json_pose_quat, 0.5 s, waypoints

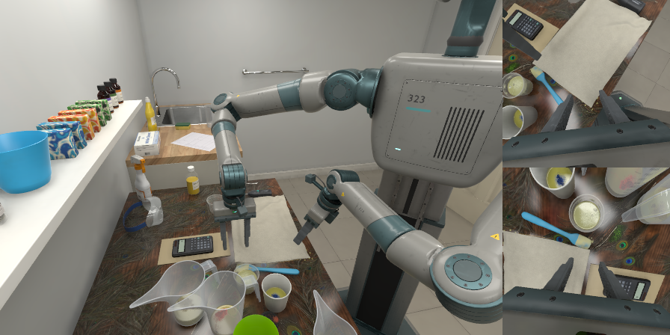R 347 -450 874, 0 0 -100, 71 -71 0, 62. L 203 -271 897, -3 -37 -93, -100 8 0, 64. Camera 862 -38 1508, -73 -50 -46, -56 83 0
{"right": {"position": [0.347, -0.450, 0.874], "rotation": [0.000, 0.924, 0.383, 0.000], "gripper": 0.062}, "left": {"position": [0.203, -0.271, 0.897], "rotation": [0.140, 0.667, -0.720, 0.130], "gripper": 0.064}}

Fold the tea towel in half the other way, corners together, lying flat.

{"right": {"position": [0.347, -0.450, 0.862]}, "left": {"position": [0.203, -0.271, 0.896]}}
